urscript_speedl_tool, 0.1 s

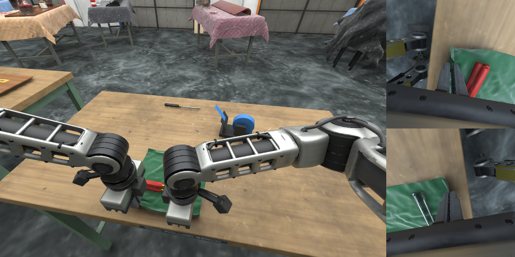R -20 448 163, 0 100 0, -17 0 -99, 2. L -157 450 191, 0 100 -1, 17 0 99, 5. Base. Camera 1324, 0 68 73, 100 0 0

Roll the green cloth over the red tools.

speedl(in_tool([0.001, -0.019, -0.037, 0.00, 0.00, 0.00]), a=5) # right
rq_move(255) # right
speedl(in_tool([0.001, 0.016, -0.032, 0.00, 0.00, 0.00]), a=5) # left
rq_move(246) # left
set_base([0.000, 0.000, 0.00])
